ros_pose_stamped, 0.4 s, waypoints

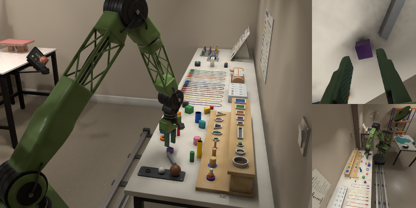R 759 53 44, 0 0 -100, -98 -19 0, 37. Base. Camera -154 -983 826, 58 72 -38, 78 -63 0
pose: {position: {x: 0.7590, y: 0.0526, z: 0.0444}, orientation: {x: 0.773, y: -0.635, z: 0.000, w: 0.002}}
gripper: {position: 0.0370}
base: {forward: 0.0000, left: 0.0000, turn_left: 0.000}

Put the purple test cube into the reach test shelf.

pose: {position: {x: 0.7574, y: 0.0588, z: 0.0357}, orientation: {x: 0.767, y: -0.641, z: -0.001, w: 0.002}}
gripper: {position: 0.0375}
base: {forward: 0.0001, left: 0.0000, turn_left: 0.000}
